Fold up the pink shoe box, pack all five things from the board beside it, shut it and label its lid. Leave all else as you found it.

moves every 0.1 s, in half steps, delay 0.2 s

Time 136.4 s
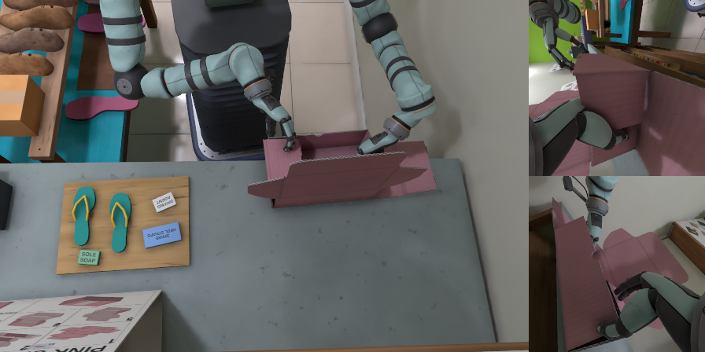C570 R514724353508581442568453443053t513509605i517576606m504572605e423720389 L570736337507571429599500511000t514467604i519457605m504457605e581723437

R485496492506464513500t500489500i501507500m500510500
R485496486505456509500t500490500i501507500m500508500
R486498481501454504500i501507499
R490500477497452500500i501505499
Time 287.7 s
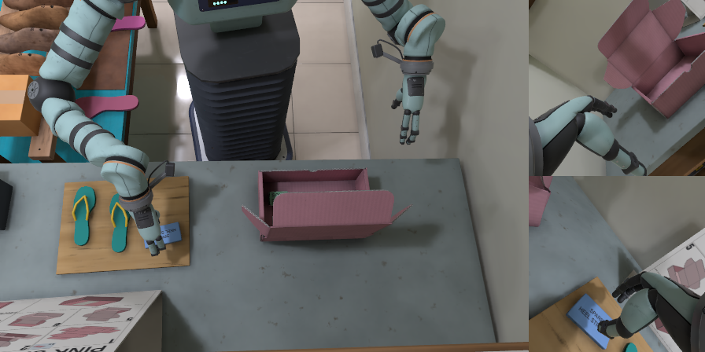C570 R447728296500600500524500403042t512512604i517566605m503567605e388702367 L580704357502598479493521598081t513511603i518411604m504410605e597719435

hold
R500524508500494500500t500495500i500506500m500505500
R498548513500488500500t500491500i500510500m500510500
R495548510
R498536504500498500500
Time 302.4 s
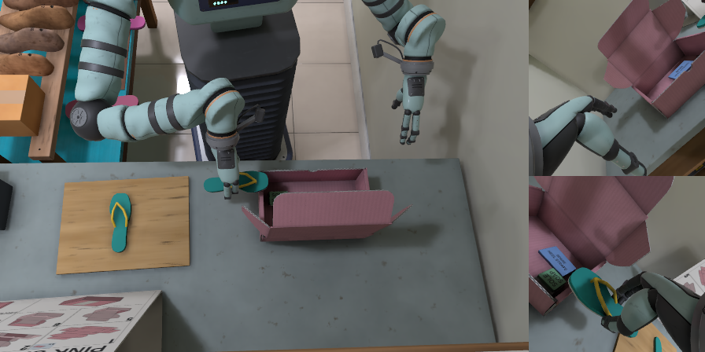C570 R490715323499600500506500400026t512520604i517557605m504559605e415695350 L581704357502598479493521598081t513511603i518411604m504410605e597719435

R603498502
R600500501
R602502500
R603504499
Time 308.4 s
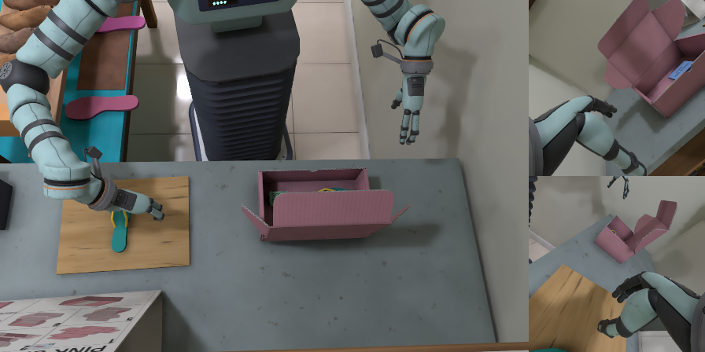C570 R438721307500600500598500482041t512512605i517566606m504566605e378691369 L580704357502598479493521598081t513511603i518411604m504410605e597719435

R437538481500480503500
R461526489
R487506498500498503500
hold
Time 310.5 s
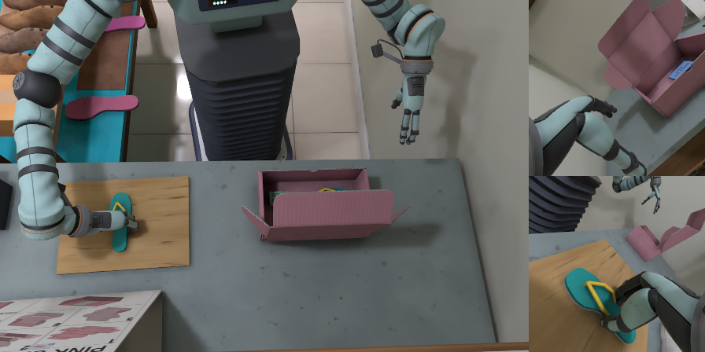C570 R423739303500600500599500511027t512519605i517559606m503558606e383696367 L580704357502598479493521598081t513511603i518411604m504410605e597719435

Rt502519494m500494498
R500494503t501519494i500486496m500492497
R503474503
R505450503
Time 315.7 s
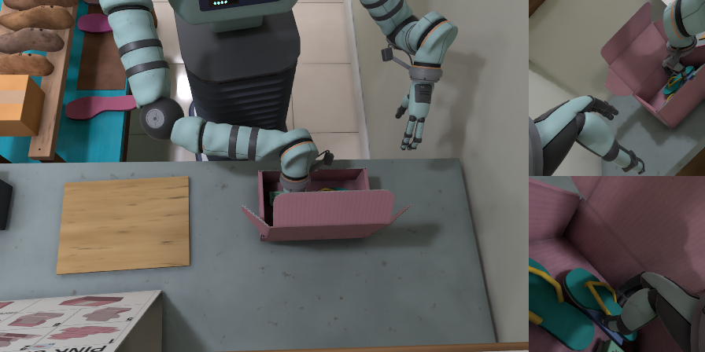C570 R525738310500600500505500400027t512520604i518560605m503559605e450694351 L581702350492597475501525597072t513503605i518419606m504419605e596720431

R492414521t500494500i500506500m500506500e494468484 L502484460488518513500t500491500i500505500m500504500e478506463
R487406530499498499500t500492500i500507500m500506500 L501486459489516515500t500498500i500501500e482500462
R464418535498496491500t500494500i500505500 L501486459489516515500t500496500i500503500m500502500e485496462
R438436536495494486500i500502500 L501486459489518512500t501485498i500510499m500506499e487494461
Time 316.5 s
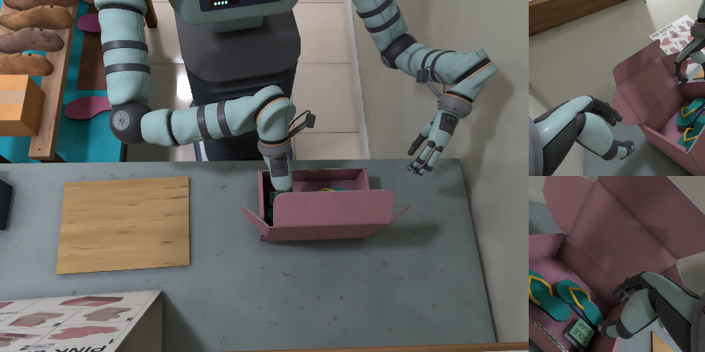C570 R513713320511599497510495401043t512511604i518568605m503567605e433690346 L583697331463587467519542589036t513482604i518435605m504432605e590719416

R415468528491486475500 L502486460491516514500
R431468510489484475500 L502486460492514512500
R456468483480480475500 L502488460495514512500
R477466459472476477500 L504488462497512511500
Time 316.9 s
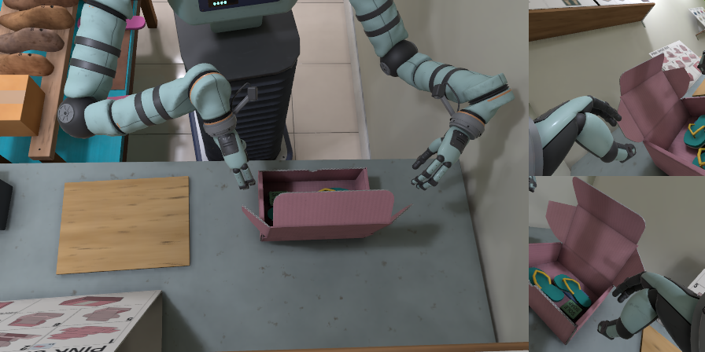C570 R494706328531595493518487403044t512511604i518568605m503567605e406694352 L583694322449580467525550583043t513488604i518433605m504432606e589715408

R490466444469474477500 L504492462502510509500
R496468439467474475500 L499496463509506508500
R498470438469476477500 L498498464512504505500
R501472438477478480500 L496498466517502504500
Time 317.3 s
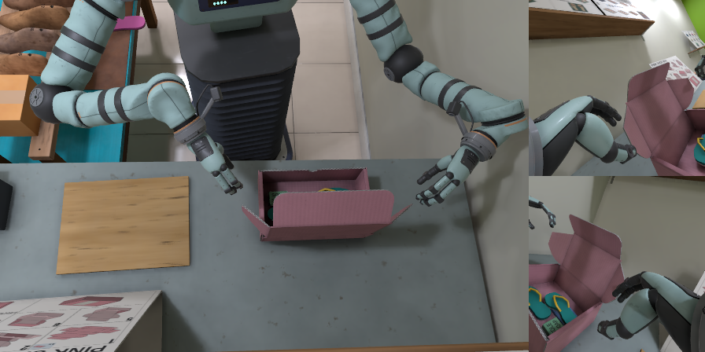C570 R489699320549585484531466411044t512511604i518568605m503567605e392697361 L583692313439574472529554579044t513489604i518432605m504432606e589708399

R504478435497484484500 L495500467520500501500
R508488434516492488500 L496500469521500500500
R511498434533498495500 L499500469523500501500
R512504438540500499500 L499502472523498501500
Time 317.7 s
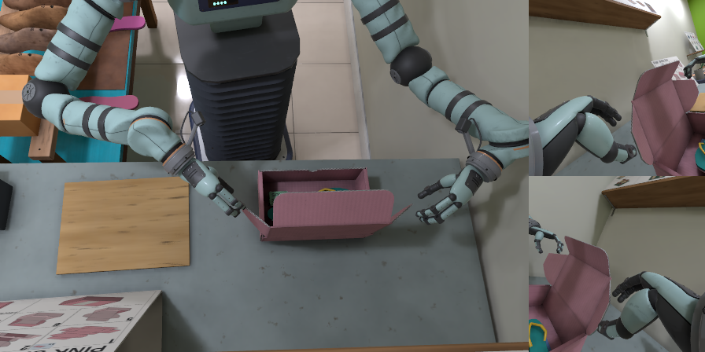C570 R490693304564575484538451421044t512511604i518568605m503567605e390692359 L582693304436575485529543586044t513489604i518432605m504432606e589696389

R506500462527500500500 L498500486514498501500
L499496499504500499500
L498494504
hold
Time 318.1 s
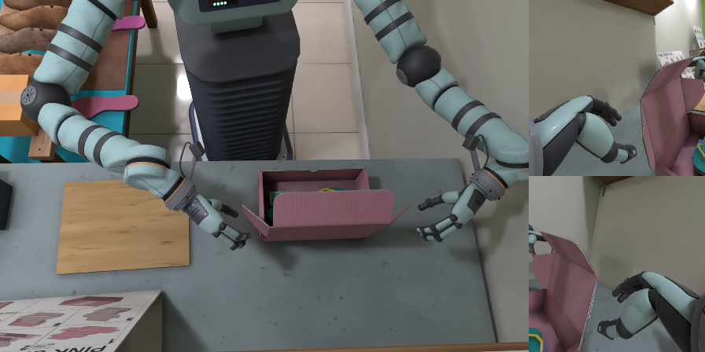C570 R493694294565576502538469413044t512511604i518568605m503567605e395685354 L583694299434575495528531591044t513489604i518432605m504432606e588688384

hold
hold
R500498500
R500498500 L499496501
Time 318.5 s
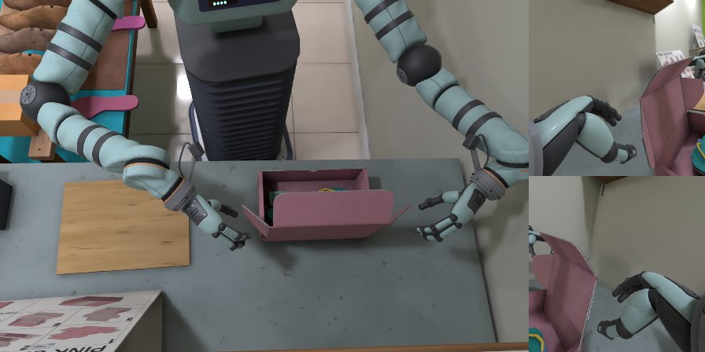C570 R492694294565576501538469413044t512511604i518568605m503567605e395685354 L582694299435576495529531591044t513489604i518432605m504432606e588688384

hold
hold
hold
Re511520501
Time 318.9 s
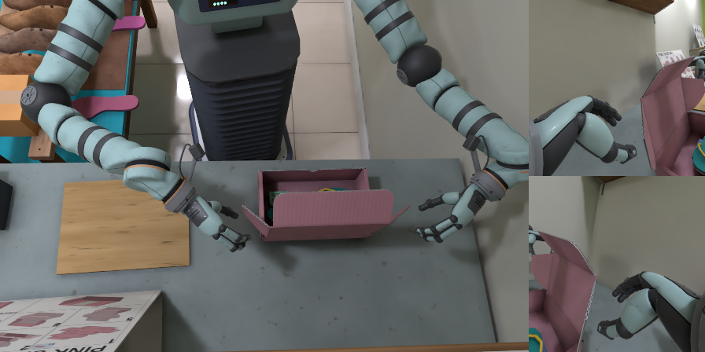C570 R492694294565576501538469413044t512511604i518568605m503567605e395685354 L582694299435576495529531591044t513489604i518432605m504432606e588688384

Re527552506
Re542572511
Re554576516
Re563574516
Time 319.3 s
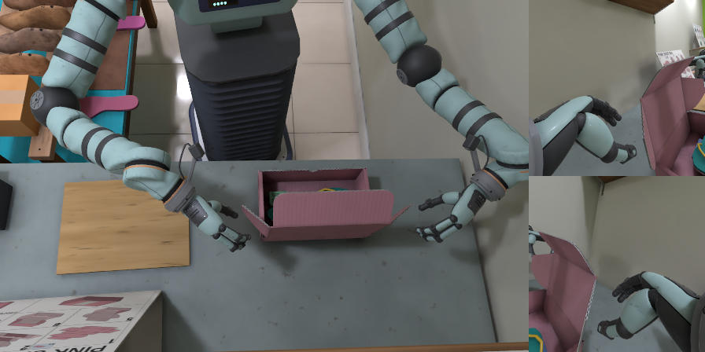C570 R492694294565576502538469413044t512511604i518568605m503567605e397690354 L582694299435576495529531591044t513489604i518432605m504432606e588688384

Re571568517
Re580562517
Re566542514
hold
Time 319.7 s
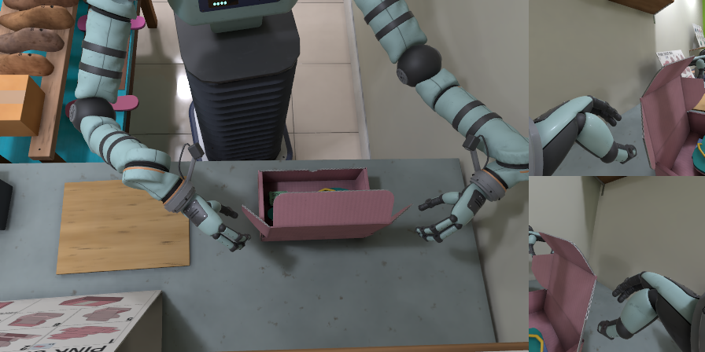C570 R492694294565576502538469413044t512511604i518568605m503567605e414709359 L582694299435576495529531591044t513489604i518432605m504432606e588688384

hold
hold
R518494508497500500500 L473494506
R542492514 L450494507497498500500
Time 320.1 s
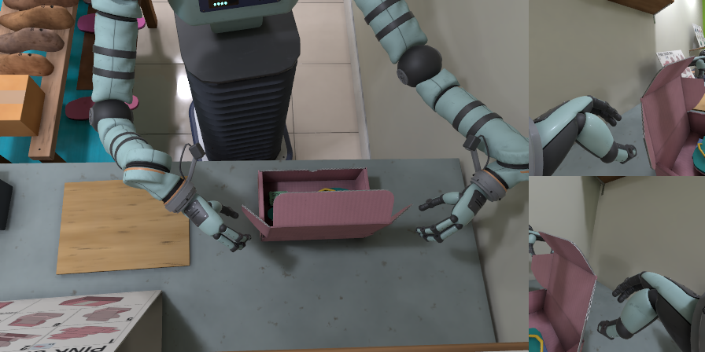C570 R493694294565576502538469413044t512511604i518568605m503567605e417712360 L583694299435576495529531591044t513489604i518432605m504432606e588688384

R547490517496500501500 L446492508494498500500e476540506
R543488515494500500500 L449490508496500501500
R536488513496500498500t501500500 L454490509496502501500
R530490513494500500500 L461494511494502500500
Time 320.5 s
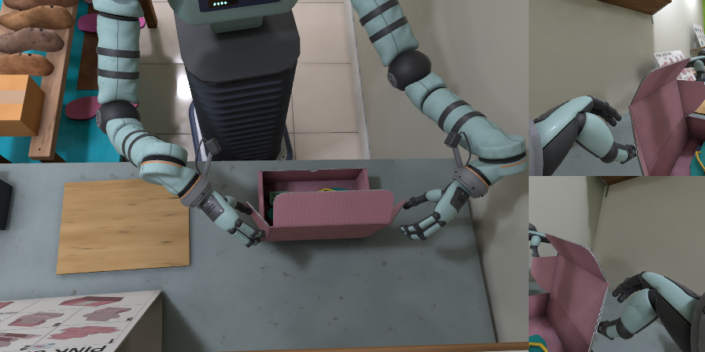C570 R501693296565576500538467414044t512511604i518568605m503567605e422712360 L573693299435576492528533590044t513489604i518432605m504432606e585695386

R524496518489500499500e522514510 L467494514493500501500
R518502524483500499500t502500500 L471498518487500501500
R510512532475500499500m500501501 L481506527477500499500t502498501
R501520537469500498500t503501501 L491518535470500500500
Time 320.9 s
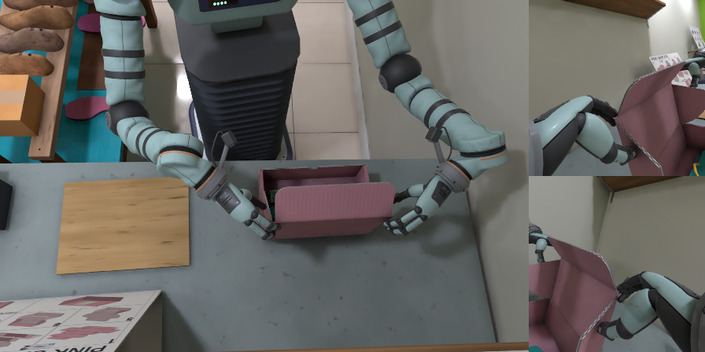C570 R507692299565576495538461416045t511510604i518568605m503567605e426713360 L565692301436576488528538588046t511491604i518432605m504432606e582700388

R498526537466500498500 L496524538465500499500
R498530534463500498500i499499501 L498528537462502499500t502497500
R497534532463500498500 L497534532462502499500
R495536531463500498500 L494536529462500499500e450552534
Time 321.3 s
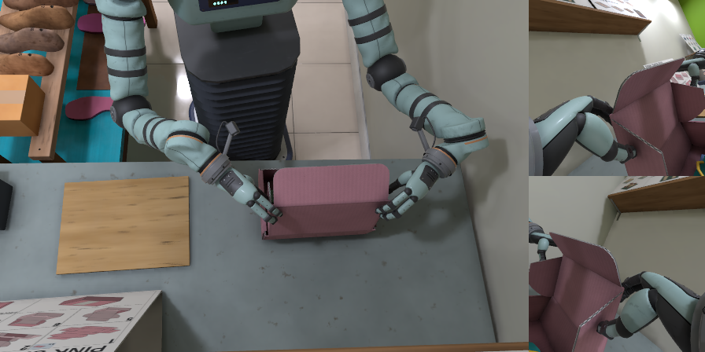C570 R507698306566571474537439430045t513511605i518569605m503568606e424724373 L564697309437571468529560575044t512489605i518432605m504432606e577716398

R497538527462500496500i500497500 L496538528459500499500e453546534
R499536523463498498500t500503499i501499499m500498499 L496538522462500499500t501500500e474534537
R499522514477498499500t500507499i501496499m500497499 L498524513477500499500
R500508506492500500500t500507499
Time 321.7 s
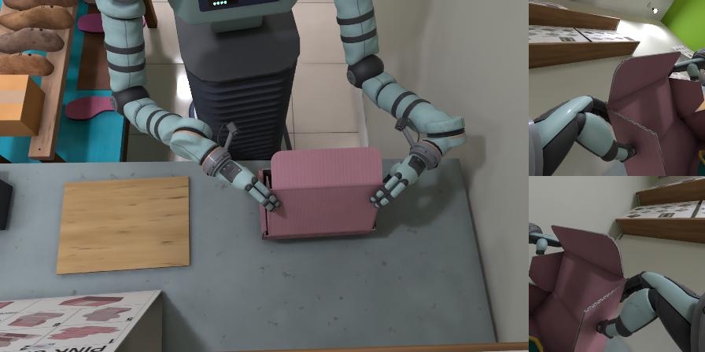C570 R507705311567560456536422449045t513511605i517569606m503568605e419731384 L563705314438559449530578554043t513488605i518432605m504432606e569726407

R500502500m500497500
Rt501502500i500497500m500499500
Rt501500500i500498500 Lt501501500
R500502503497500500500t500499500i500499500m500501500 L498500504497500500500
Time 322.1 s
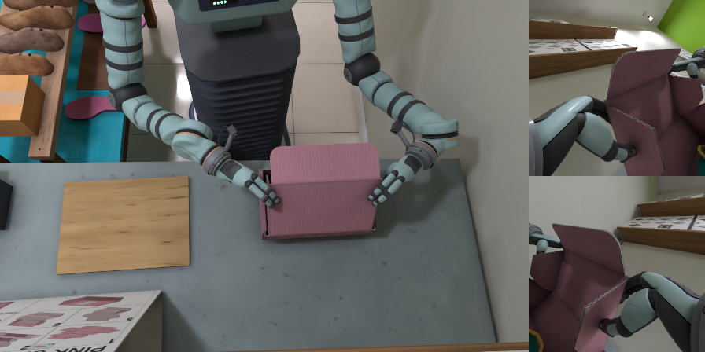C570 R507706312568558454536420452039t512515604i518569605m503564605e419731386 L563706315438558447530580552043t513488605i518432605m504432606e568726407

R501510513486498499500 L500510518486498499500e495514521
R500520524476496500500t501499500 L501520534475496499500e492526542
R498524537479494503500t501499500 L499522541476500494500e502524547
R496520541485494508500 L499520541485504489500e513514542
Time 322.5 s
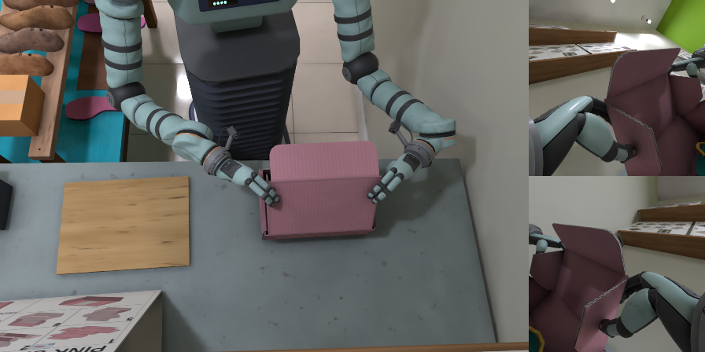C570 R507708313568554451536417458041t512514604i518569605m503565605e417732387 L564708317439555443530583547044t513489605i518432605m504432606e568728410

R497516532489494518500 L500518533491506484500e519504531
R496516522490492525500 L502516523494508476500e522498515
R494514514491492529500 L503512516495508470500i500502501
R494512511491492532500t500498500i500497500m500503500 L504512513495508467500t499500500
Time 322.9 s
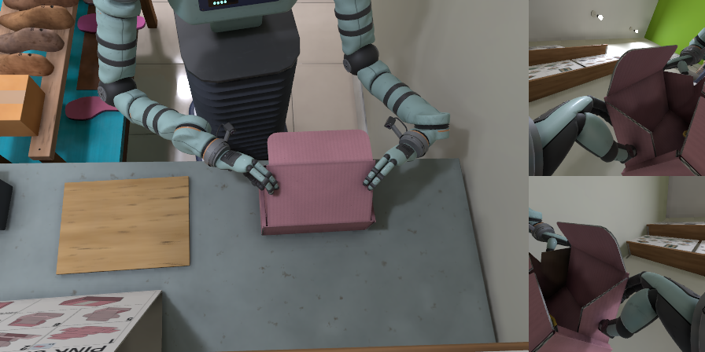C570 R506712320565555448546416470042t513513604i518570605m503565605e411732390 L564712324443554438540584536045t513489605i518431605m504432606e570731419

R495514510488492532500 L504514513493508466500i500504501
R494514508490492528500i500496500 L502514511493508471500i500504500
R496494498497496511500i500496500 L506494500498504489500
R492472485503500495500 L509470486503500506500i500505499
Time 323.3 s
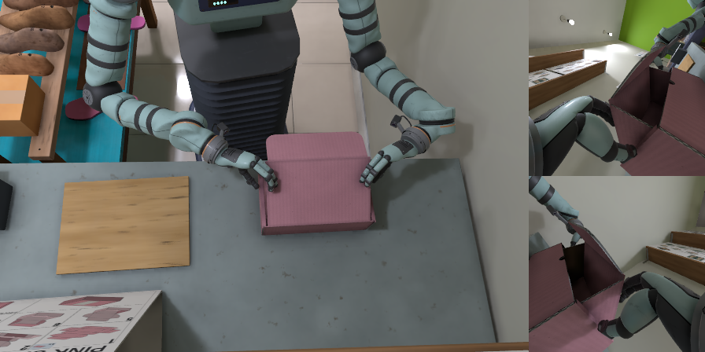C570 R505716322555564446566427480044t513512604i518570605m503568605e405727384 L565716327454564438562573530045t513489605i518430606m504432606e574730421

R484462476505502493500 L517458477505496509500
R477464475506500495500 L521456476505494506500
R477474475519500494500 L514458485512488505500i500499500
R479486473533500492500i500500501 L502462496519480507500i500498500
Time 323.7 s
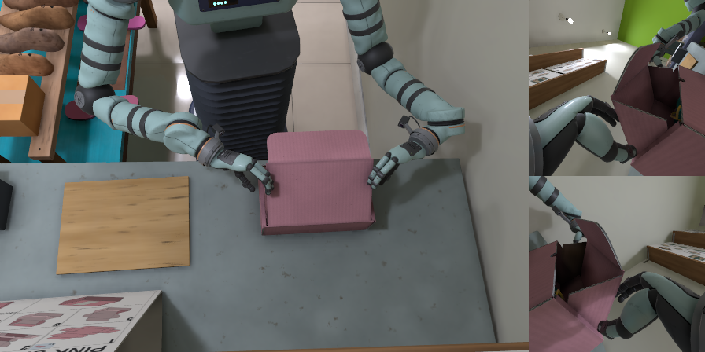C570 R502711319555565447565427479043t513512604i518567605m503568605e402723380 L568711323454565440560573532043t513489605i518435605m504432606e578727417

R482494473540500491500i500501500 L496462501524476508500e506496500
R483498475544502490500 L496464501525476510500
R483502475547502490500e490468474 L494464500525476510500i500499500
R483504475546500491500i500501500e489466472 L494466500526476509500
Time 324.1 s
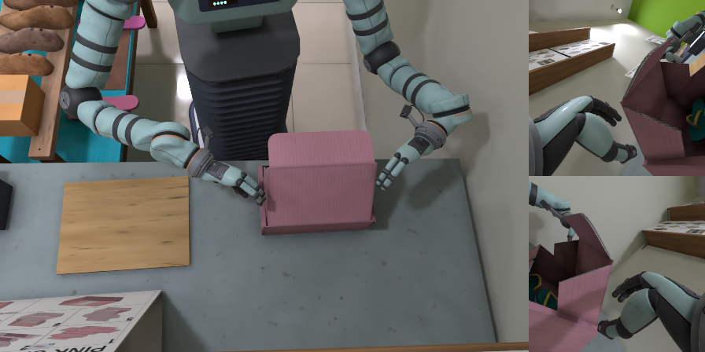C570 R498709313559573465561431460043t513512604i518567605m503568605e398716373 L569703322458571444550570551044t513489605i518433605m504432606e581725416

R485504474546500491500 L497464500526474509500
R487506474546500491500 L496464501526474509500
R490508474544498493500 L496464501526476509500
R492512473544498495500 L494466500526476509500
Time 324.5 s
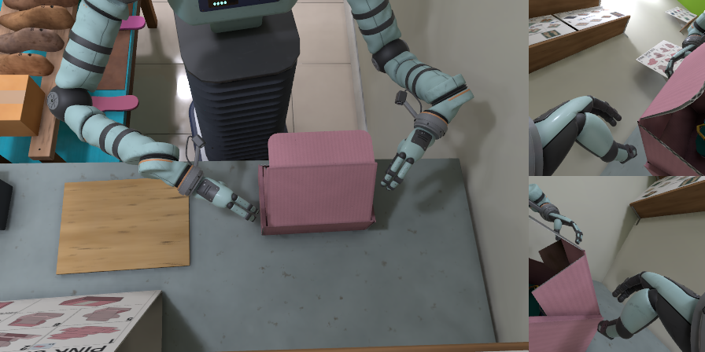C570 R495711308564576492557446438044t513512604i518568605m503568605e395708367 L568696322463580452534560573044t513489605i518433605m504432606e586721415

R498518467543496500500 L492468500526476509500e517468474
R506528465541494504500 L487466501525476507500
R522548459539488514500 L483466499524476506500
R532562458531482520500 L476472497521478503500
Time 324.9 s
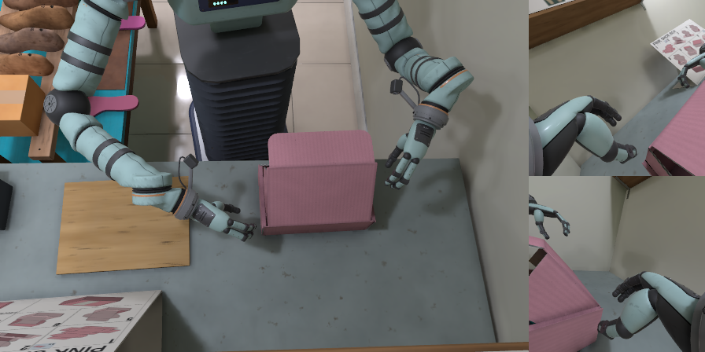C570 R494715301565573519558468425044t513512604i518568605m503568605e397701360 L567690321466586462515545588044t513489605i518433605m504432606e592715411

R524540476518486514500 L459478496519480497500
R509510495505496506500 L438484496516484491500
L408488499514486485500e475466439
L388490498510488481500e456466427
